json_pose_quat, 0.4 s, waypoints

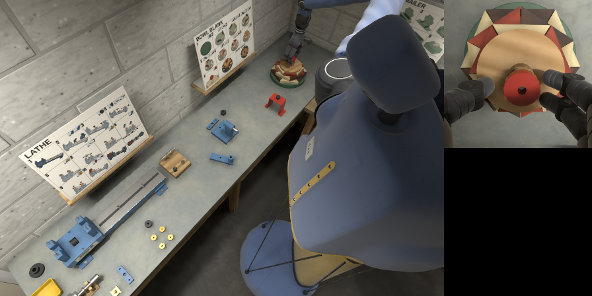R 49 -1010 996, 0 1 -100, 59 81 0, 56, tips 0 -40 177, 15 39 178, -15 39 178. Base. Camera 370 380 2106, 4 -53 -84, -100 -8 0
{"arm": {"position": [0.049, -1.010, 0.996], "rotation": [0.001, -0.309, -0.951, -0.002], "gripper": 0.056, "thumb": [0.000, -0.040, 0.177], "index": [0.015, 0.039, 0.178], "middle": [-0.015, 0.039, 0.178]}, "base": [0.000, 0.000, 0.000]}

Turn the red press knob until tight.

{"arm": {"position": [0.053, -1.010, 0.996], "rotation": [0.001, 0.111, -0.994, -0.001], "gripper": 0.057}}
